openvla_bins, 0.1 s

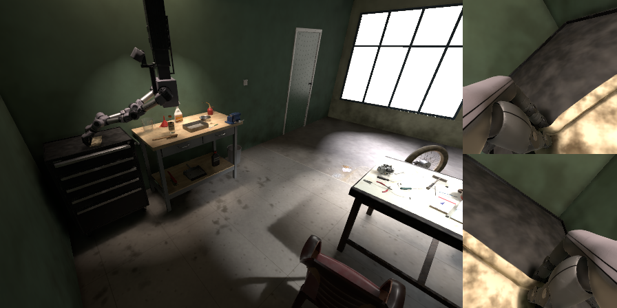R -1387 -174 2031, -14 90 41, -89 6 -45, 0, tips 15 36 125, 21 51 126, 5 49 126, -12 42 59, -28 39 54. L -1301 -90 1875, -10 90 42, 90 -10 43, 0, tips 14 -37 126, 21 -51 126, 5 -50 126, -12 -42 59, -27 -39 54. Base. Camera 1037, 0 -88 -47

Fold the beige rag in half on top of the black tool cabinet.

128 128 128 128 128 128 22 128 118 129 129 138 129 128 138 129 128 128 130 128 128 129 128 128 128 128 128 128 14 128 139 130 129 119 129 128 120 129 128 128 131 128 128 130 128 128 128
